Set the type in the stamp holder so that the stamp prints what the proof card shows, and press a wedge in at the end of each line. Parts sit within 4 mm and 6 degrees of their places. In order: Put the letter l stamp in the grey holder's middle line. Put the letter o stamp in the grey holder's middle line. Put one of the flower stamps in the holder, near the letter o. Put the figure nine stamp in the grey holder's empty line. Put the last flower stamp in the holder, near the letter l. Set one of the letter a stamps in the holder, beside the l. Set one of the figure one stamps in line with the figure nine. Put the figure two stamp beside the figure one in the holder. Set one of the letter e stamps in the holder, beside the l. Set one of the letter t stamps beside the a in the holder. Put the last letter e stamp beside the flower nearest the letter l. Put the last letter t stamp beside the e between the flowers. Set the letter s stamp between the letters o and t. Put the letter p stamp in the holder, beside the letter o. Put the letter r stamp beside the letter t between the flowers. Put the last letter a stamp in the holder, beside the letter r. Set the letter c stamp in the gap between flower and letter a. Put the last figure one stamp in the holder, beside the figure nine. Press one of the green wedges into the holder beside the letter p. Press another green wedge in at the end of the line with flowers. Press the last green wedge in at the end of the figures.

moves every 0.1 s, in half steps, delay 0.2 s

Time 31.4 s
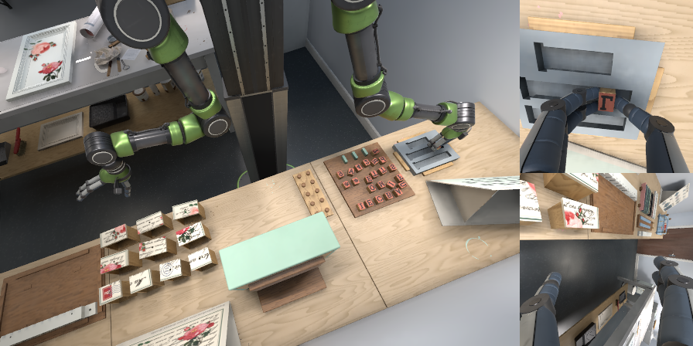C563 R341676324433565463443424469126t500425646i512574647m488574647e442646380 L668724390495600500594505534017t500518645i512483646m488483646e572641388

L499504502t500495499i500505499m500504499
Lt500498500i500502500m500501500
Lt500501500i500499500m500499500
Lt500502500i500497500m500498500
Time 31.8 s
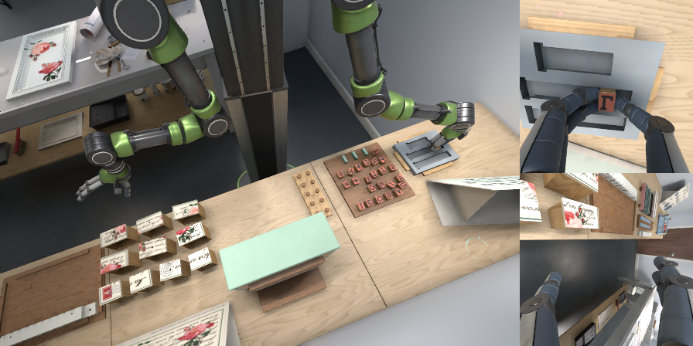C563 R341676324433565463443424469126t500425646i512574647m488574647e442646380 L667724390495600500594505534018t500519645i512483646m488483646e572641388

Lm500497500
hold
hold
Lm500498501
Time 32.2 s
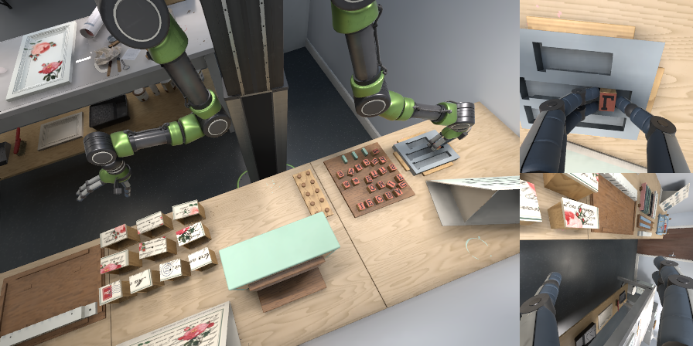C563 R341676324433565463443424469126t500425646i512574647m488574647e442646380 L668724390495600500594505534021t500521645i512482646m488482645e572641388

Li500497500
Li500497501m500497502
hold
Li500498501
